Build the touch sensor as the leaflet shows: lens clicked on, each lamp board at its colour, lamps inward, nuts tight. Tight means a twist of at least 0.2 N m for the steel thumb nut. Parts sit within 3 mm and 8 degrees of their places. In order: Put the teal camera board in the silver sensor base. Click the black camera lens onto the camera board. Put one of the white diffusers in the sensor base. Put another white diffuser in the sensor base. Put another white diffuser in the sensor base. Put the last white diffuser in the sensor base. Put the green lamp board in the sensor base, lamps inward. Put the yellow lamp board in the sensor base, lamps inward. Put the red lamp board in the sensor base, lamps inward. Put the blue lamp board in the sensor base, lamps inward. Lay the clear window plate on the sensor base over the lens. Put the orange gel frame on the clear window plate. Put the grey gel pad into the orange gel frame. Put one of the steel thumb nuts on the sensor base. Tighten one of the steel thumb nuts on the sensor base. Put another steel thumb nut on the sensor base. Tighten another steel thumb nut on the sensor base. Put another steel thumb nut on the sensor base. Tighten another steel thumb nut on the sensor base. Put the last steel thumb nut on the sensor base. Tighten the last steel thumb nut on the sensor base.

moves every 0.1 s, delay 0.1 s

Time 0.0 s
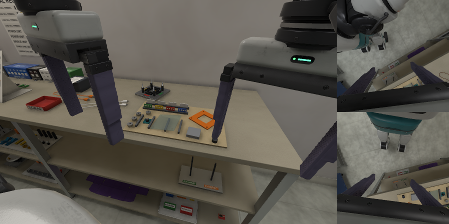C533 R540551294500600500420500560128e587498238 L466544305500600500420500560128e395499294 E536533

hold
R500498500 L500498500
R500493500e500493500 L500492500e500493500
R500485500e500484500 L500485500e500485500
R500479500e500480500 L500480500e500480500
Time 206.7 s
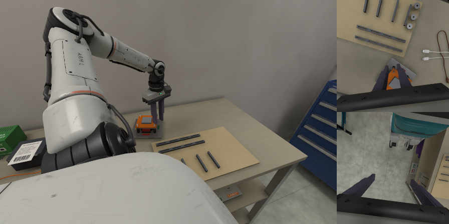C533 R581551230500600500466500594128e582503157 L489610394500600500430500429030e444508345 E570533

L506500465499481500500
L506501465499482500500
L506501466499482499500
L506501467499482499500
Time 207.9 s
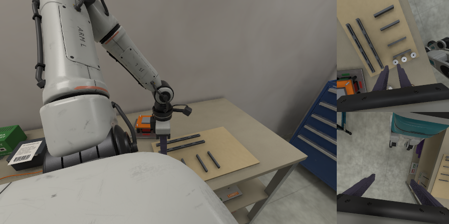C533 R581551230500600500466500594128e582503157 L497618353500600500507500400030e456490337 E570533

L501522497500490500500
L501515499500496499500
L500507500500499499500
L500502500
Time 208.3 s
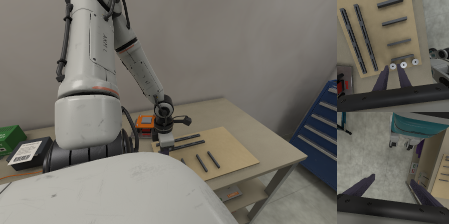C533 R581551230500600500466500594128e582503157 L497628350500600500522500402030e464494343 E570533

hold
hold
hold
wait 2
L498503501
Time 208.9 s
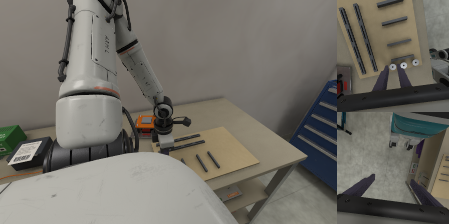C533 R581551230500600500466500594128e582503157 L497629351500600500522500403030e465494343 E570533

L497507501
L498509500
L500508499
L500505499
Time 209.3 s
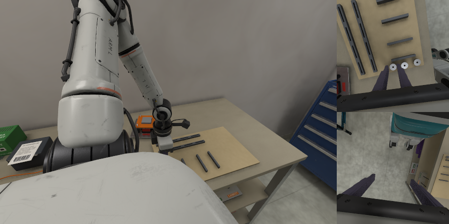C533 R581551230500600500466500594128e582503157 L497632351500600500522500403030e466495345 E570533

hold
hold
L500499500500500500470
hold
L500500501
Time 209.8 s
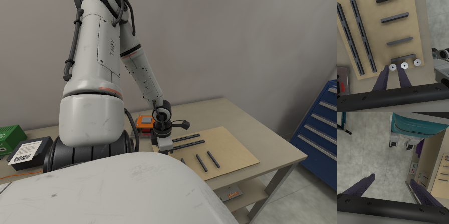C533 R581551230500600500466500594128e582503157 L497632351500600500522500403029e467496345 E570533

L500501501
hold
hold
L500494500
L500486500500499500500
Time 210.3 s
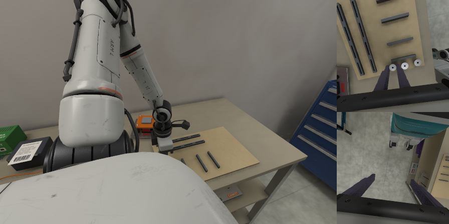C533 R581551230500600500466500594128e582503157 L497633351500600500522500403025e467496345 E570533

L500477500500497500500
L499471501500493500500
L499473502500488500500
L499478504499484501500e479495488
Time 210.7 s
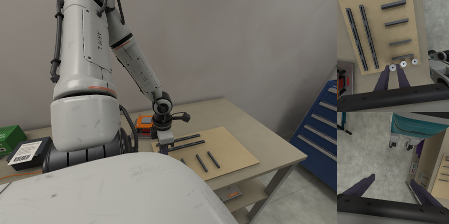C533 R581551230500600500466500594128e582503157 L497623351501600500528500404025e461490339 E570533

L498480506499482501500e472503492
L497482507500482500500e471505492
L495484509500482500500e478504493
L493486512500482500500e486501493
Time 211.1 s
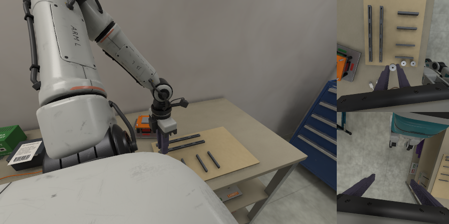C533 R581551230500600500466500594128e582503157 L496614353500600500552500415025e450490334 E570533

L493489515500482500500e487503496
L493492516500482500500e489505498
L492494517500482501500e495502498
L491495518500482501500
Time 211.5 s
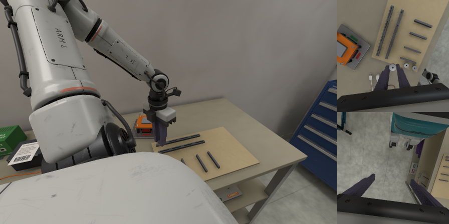C533 R581552230500600500466500594128e582503157 L493609359501600500574499433025e443492332 E570533

L491496518501482500500
L490498518501482500500
L490500517500482500500
L491501516500482500500
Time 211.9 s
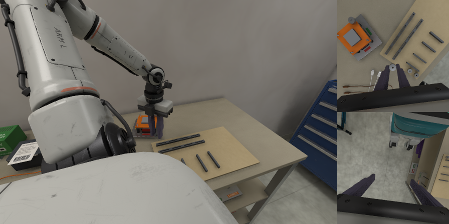C533 R581551230500600500466500594128e582503157 L488607367500600500590500456025e443491332 E570533

L490502517501482501500
L490501519501482501500
L492500519500482500500
L493499519500482500500
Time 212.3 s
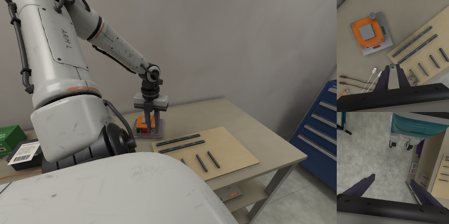C533 R581551230500600500466500594128e582503157 L484607375500600500599500483025e445492333 E570533

L492499519501482500500
L491499519501482500500
L491499519500482500500
L491499519500482500500
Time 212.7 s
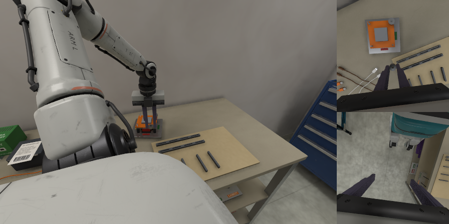C533 R581551230500600500466500594128e582503157 L481607384500600501599500511025e447493335 E570533

L491499519500482500500
L491500518500482500500
L491500518501482500500
L490500519501482500500
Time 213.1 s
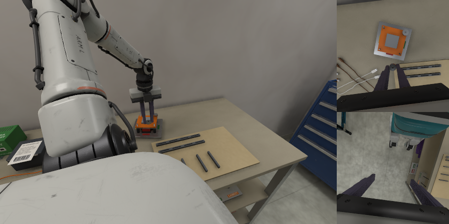C533 R581551230500600500466500594128e582503157 L477607392500600500592500539025e448495338 E570533

L491500519500482500500
L492500519500482500500
L491500519500482501500
L491500518501482501500
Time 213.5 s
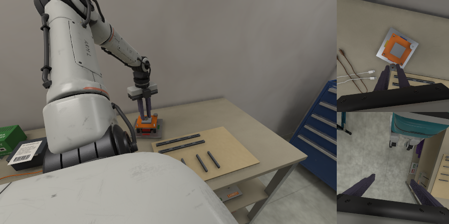C533 R581551230500600500466500594128e582503157 L473607400500600500578500563025e451498342 E570533

L492500518501482500500
L491500519500482500500
L490500518500482500500
L490500517501482500500
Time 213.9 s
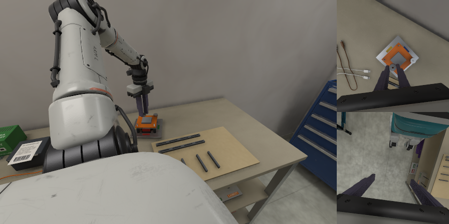C533 R581551230500600500466500594128e582503157 L469607409500600500557500582025e453502346 E570533

L490500518501482500500
L491500519500482500500
L492501520500482500500
L492503520500482501500
